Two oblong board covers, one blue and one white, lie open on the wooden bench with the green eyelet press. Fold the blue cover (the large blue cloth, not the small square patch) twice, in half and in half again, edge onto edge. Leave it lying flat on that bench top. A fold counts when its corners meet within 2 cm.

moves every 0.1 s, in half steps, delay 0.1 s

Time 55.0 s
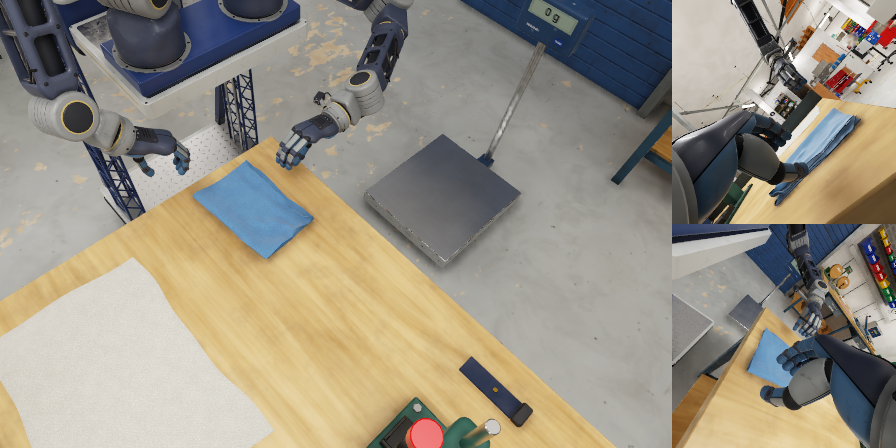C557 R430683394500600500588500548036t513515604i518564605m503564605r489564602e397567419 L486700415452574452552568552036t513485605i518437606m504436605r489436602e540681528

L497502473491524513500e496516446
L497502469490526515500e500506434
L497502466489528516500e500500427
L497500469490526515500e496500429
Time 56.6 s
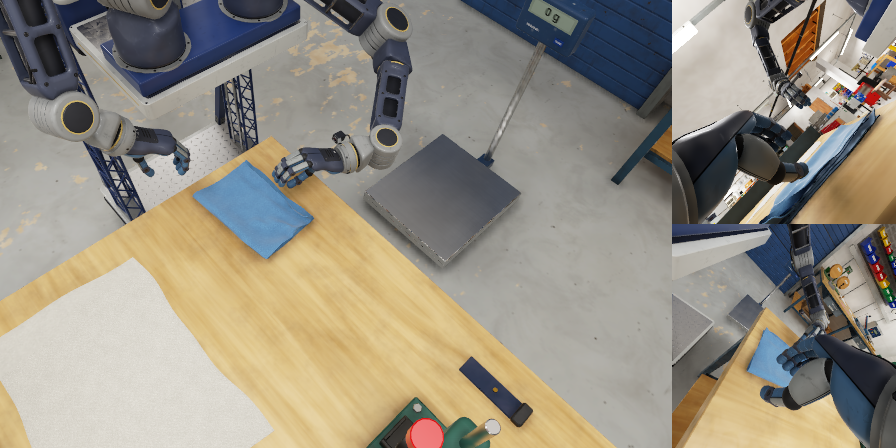C557 R430683394500600500588500548036t513515604i518564605m503564605r489564602e397567419 L485701404425556464550583524036t513485605i518437606m504436605r489436602e538684504

L476498517496476502500e503506548
L472496519495472504500e501508552
L469496520495470507500e499506553
L469496520495470507500e496506548
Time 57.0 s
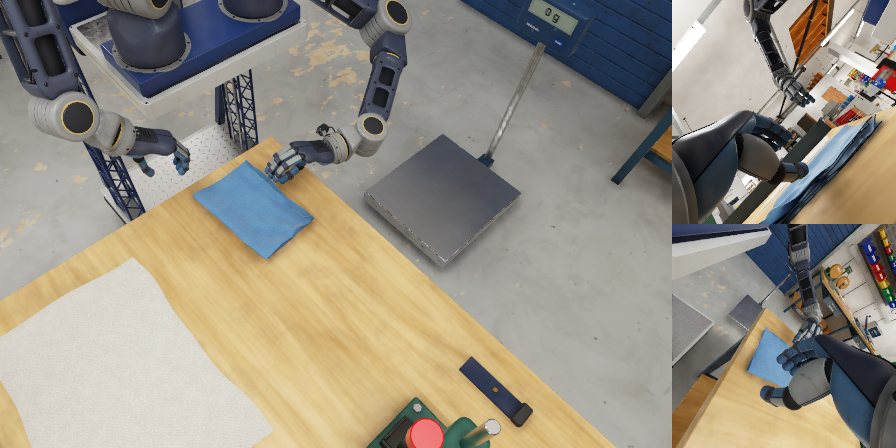C557 R430683394500600500588500548036t513515604i518564605m503564605r489564602e397567419 L480701407431553450543585530036t513485605i518437606m504436605r489436602e538685514

L471496521495470504500e495506543
L471496521495472504500e495506538
L476498517497476505500e495506528
L481498513498482503500e496504519
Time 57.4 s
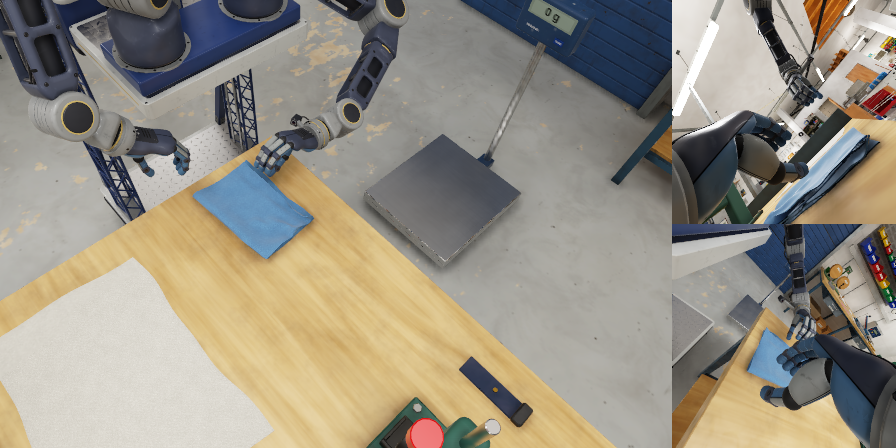C557 R430683394500600500588500548036t513515604i518564605m503564605r489564602e397567419 L474700410442548434532588536036t513485605i518437606m504436605r489436602e537686524

L487500508500490500500e499502509
Le499500502
hold
hold
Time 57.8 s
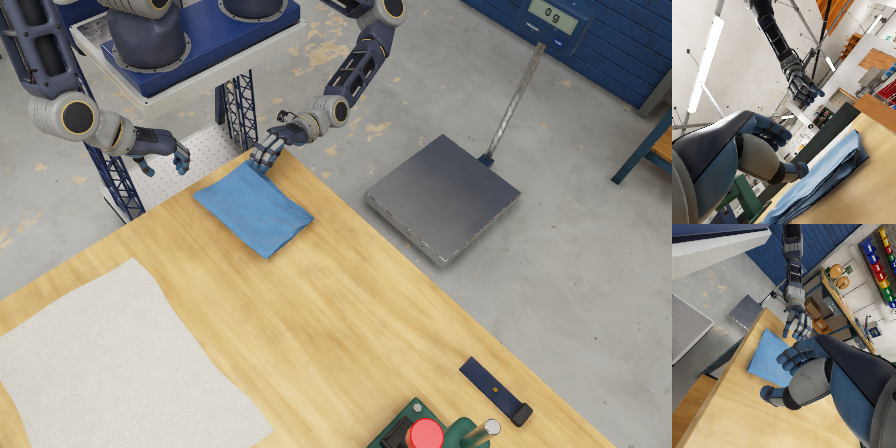C557 R430683394500600500588500548036t513515604i518564605m503564605r489564602e397567419 L472700412448547429528588538036t513485605i518437606m504436605r489436602e537687526

L521496488501508498500t500494500i500506500m500505500r500505500
L541492473505516496500
L557490460507520493500m500505500r500505500
L566488454507520493500t500491498i500505499m500502499e537398416
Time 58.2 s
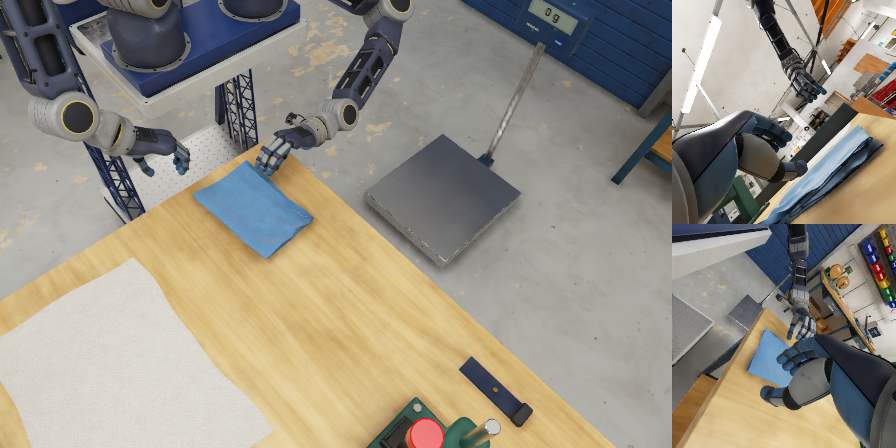C557 R430683394500600500588500548036t513515604i518564605m503564605r489564602e397567419 L476700409444549433531587538029t513482605i517441606m504440605r489439602e541679521

L568490448505514493500t500499500i500500499m500501500e521420424
L567496447502508497500i500499500e506452436
L567500447e497476442
L564506447e493486444
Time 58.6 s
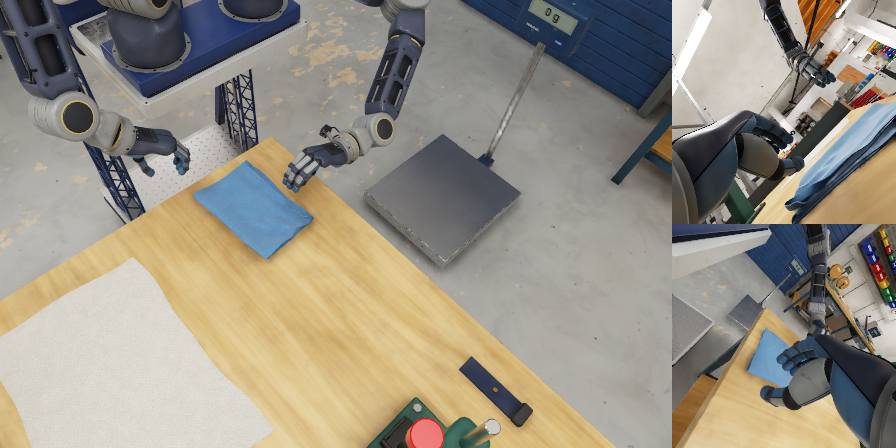C557 R430683394500600500588500548036t513515604i518564605m503564605r489564602e397567419 L491699398439554442539584538022t513478604i517443605m504442605r489441602e546662505

L547516457e490500452
L529524469e488516465
L511526481
L498526489
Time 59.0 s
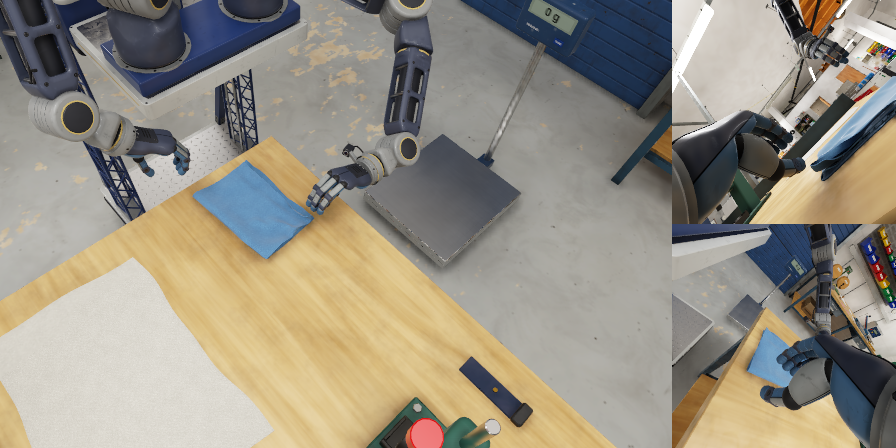C557 R430683394500600500588500548036t513515604i518564605m503564605r489564602e397567419 L502702388439554442539584537024t513479605i518442605m504442605r489442602e544661494

L483516500
L470504508
L466498513
L468498514
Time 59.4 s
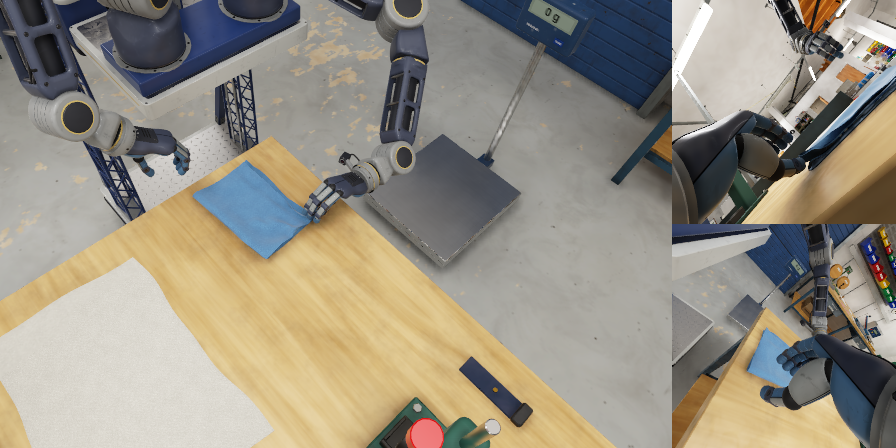C557 R430683394500600500588500548036t513515604i518564605m503564605r489564602e397567420 L499706387439554442539584538024t513479605i518442605m504442605r489442602e543665493

L469498517
L469498520
L471498524
L474498523
